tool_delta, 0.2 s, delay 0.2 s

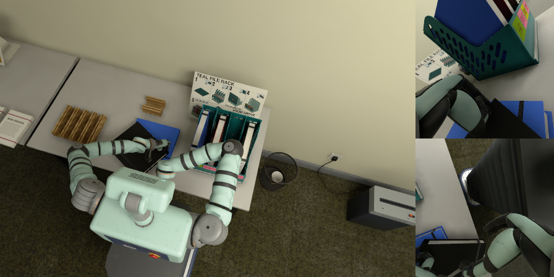R -164 1303 455, -28 63 72, -12 73 -68, 71, tips 12 -3 104, 18 81 105, 3 81 105. L -154 1465 636, 24 97 6, -84 23 -49, 0, tips 17 -36 68, 15 -38 104, 6 -37 62. Base. Camera 1523, 5 90 43, 100 -5 0

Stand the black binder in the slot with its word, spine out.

R500501501500499499499t500500500i500500500m500500500 L503490481500501502500t500499500i500501499m500500500 B500500500
